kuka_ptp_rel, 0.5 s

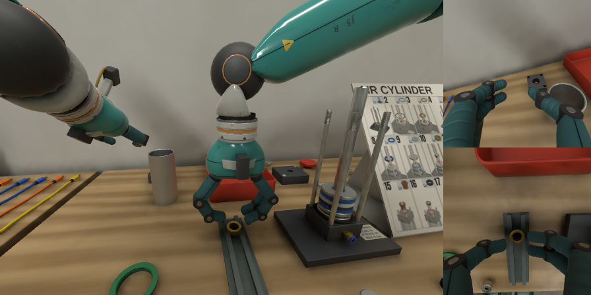R joints 99 41 -99 97 -84 66 -17, 438 -72 34, 0 0 -100, 0 -100 0, 29, tips 0 -24 129, 12 22 130, -12 22 130. L joints 118 47 -126 115 -151 60 19, 580 140 152, 85 3 -53, -15 -94 -29, 34, tips 0 26 145, 12 -25 147, -12 -25 147. Torso joints 488. Base. Head -9 17. Camera 200 -14 241, 94 -14 -30, -15 -99 0

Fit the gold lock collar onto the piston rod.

R: PTP_REL {A1 4.42, A2 3.67, A3 1.74, A4 0.55, A5 4.80, A6 3.59, A7 -3.22}
R: GRIP(28.7)
L: PTP_REL {A1 0.48, A2 0.29, A3 0.04, A4 0.34, A5 0.06, A6 0.20, A7 -0.07}
L: GRIP(34.6)
SET_torso({t1 -1.2})
